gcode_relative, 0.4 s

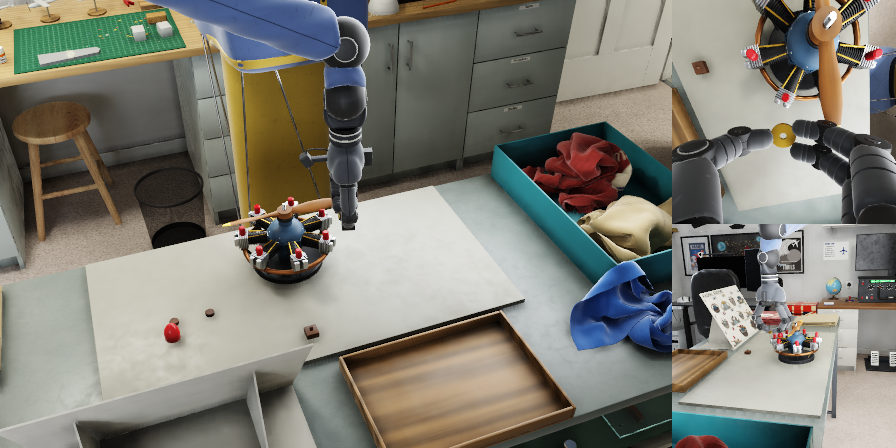R 760 -114 150, -1 1 -100, -96 28 1, 20, tips 0 -25 159, 15 18 160, -15 19 160. Base. Camera 1808 -509 1014, -74 26 -62, 35 94 -1

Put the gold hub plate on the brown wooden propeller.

G91 G1 X-53.0 Y-81.0 Z27.4 A0.0 B-0.3 C11.4 S5.7
